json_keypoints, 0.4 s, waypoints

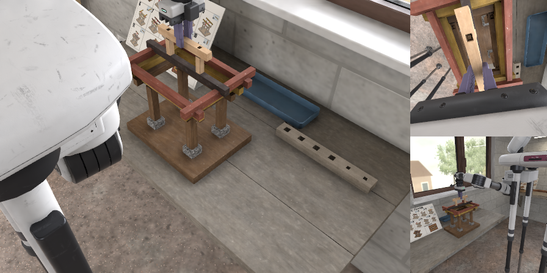R 659 229 351, 0 0 -100, 100 1 0, 17. Base. Camera 74 -469 925, 48 51 -72, 72 -69 -1
{"arm": {"points": [659.2, 229.0, 471.3, 641.1, 228.9, 351.3, 677.8, 229.4, 351.4]}, "base": [0.0, 0.0, 0.000]}

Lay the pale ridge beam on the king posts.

{"arm": {"points": [659.2, 229.0, 467.3, 633.6, 228.8, 347.3, 685.3, 229.5, 347.4]}, "base": [0.6, 0.0, 0.000]}
